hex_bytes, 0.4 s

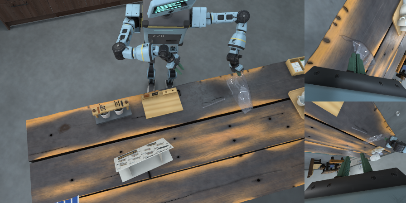R 209 1569 927, 63 71 -30, 43 0 90, 32. L 734 1854 1061, 48 84 -24, 50 -49 -71, 2. Base. Camera 2741, 0 92 40, 100 0 0

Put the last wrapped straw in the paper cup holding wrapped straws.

800800800800800800B677C15178FD7AB8027EBFFF800800800
